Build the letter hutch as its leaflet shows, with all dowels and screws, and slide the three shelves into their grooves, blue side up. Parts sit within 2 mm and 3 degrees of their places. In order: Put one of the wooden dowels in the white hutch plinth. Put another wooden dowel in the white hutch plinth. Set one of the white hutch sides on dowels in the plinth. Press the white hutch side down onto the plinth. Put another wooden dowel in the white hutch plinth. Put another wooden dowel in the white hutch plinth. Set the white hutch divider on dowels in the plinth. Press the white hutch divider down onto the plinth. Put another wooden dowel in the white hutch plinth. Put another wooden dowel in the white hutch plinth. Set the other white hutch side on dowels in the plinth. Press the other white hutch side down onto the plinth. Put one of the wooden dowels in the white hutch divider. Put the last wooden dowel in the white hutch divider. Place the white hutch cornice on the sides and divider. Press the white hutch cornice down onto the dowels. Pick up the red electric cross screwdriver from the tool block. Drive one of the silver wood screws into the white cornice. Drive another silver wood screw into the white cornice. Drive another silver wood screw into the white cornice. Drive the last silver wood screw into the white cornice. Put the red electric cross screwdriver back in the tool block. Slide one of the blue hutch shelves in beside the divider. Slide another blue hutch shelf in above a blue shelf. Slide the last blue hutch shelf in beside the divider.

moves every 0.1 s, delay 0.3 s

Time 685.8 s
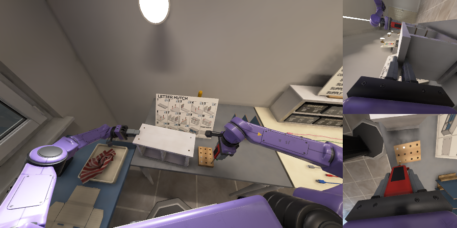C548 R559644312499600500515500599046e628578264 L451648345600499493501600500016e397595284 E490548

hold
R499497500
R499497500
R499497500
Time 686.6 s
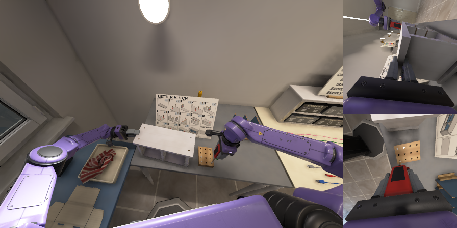C548 R559642312499600500515500599046e628578264 L451648345600499493501600500016e397595284 E490548

R500497500
R499497500
R499497501
R499496501
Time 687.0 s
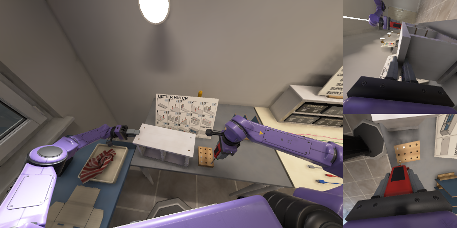C548 R559642311499600500515500599046e628578264 L451648345600499493501600500016e397595284 E490548

R500496501
R500497500
R500497500
R500498500
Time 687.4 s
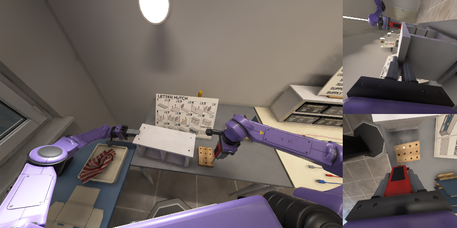C548 R559641312499600500515500599046e628577264 L451648345600499493501600500016e397595284 E490548

hold
hold
hold
hold
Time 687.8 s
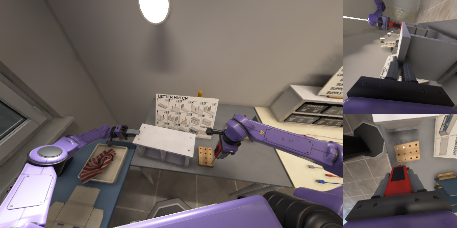C548 R559640312499600500515500599046e628577263 L451648345600499493501600500016e397595284 E490548

hold
hold
hold
hold
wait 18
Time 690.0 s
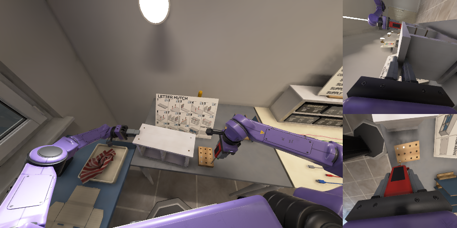C548 R559640312499600500515500599046e628578263 L451648345600499493501600500016e397595284 E490548

hold
hold
hold
hold
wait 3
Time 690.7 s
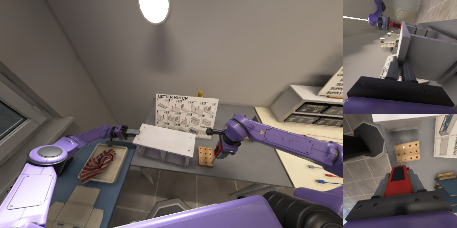C548 R559640312499600500515500599046e628578263 L451648345600499493501600500016e397595284 E490548

R500494500
R499487501
R499477501
R498470502
R496464503
R495461504
